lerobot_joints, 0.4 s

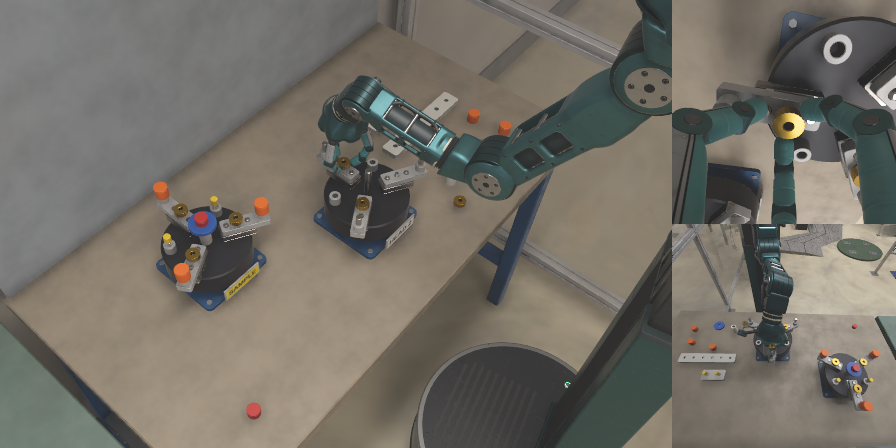R joints 3 23 82 -20 -70 -150, 569 -58 137, 0 -1 -100, -85 53 0, 33, tips 0 -25 152, 21 12 152, -21 12 152. Torso joints 820. Camera 120 824 1221, 28 -53 -80, -88 -47 1
{"j1.pos": 2.5, "j2.pos": 23.3, "j3.pos": 81.5, "j4.pos": -19.8, "j5.pos": -69.7, "j6.pos": -149.9, "grip.pos": 22, "thumb_x.pos": 0.0, "thumb_y.pos": -24.9, "thumb_z.pos": 152.5, "index_x.pos": 21.2, "index_y.pos": 12.3, "index_z.pos": 152.2, "middle_x.pos": -21.3, "middle_y.pos": 12.3, "middle_z.pos": 152.2, "t1.pos": 819.8}

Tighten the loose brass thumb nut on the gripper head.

{"j1.pos": 2.5, "j2.pos": 23.3, "j3.pos": 81.5, "j4.pos": -19.9, "j5.pos": -69.7, "j6.pos": -149.8, "grip.pos": 17, "thumb_x.pos": 0.0, "thumb_y.pos": -16.5, "thumb_z.pos": 152.5, "index_x.pos": 21.2, "index_y.pos": 11.6, "index_z.pos": 152.3, "middle_x.pos": -19.8, "middle_y.pos": 10.9, "middle_z.pos": 152.5, "t1.pos": 819.8}
